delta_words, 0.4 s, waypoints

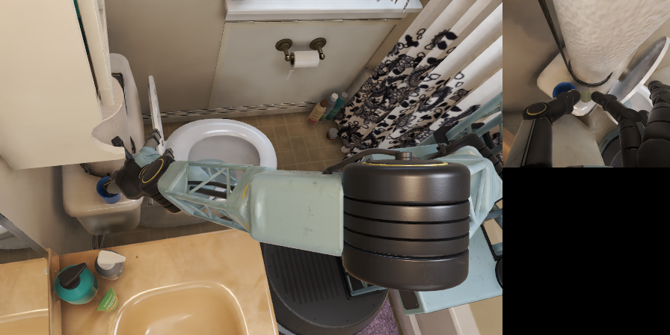R -114 946 385, -39 82 41, 70 -3 71, 18, tips 0 -22 176, 30 111 167, 0 19 178, -30 111 168. Camera 1017, 18 90 40, 98 -20 0

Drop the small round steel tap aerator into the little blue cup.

R left 38 down 22 near 21 tipnear 3 cw 6 tipleft 3 close 14t500504498i500500500m500494498
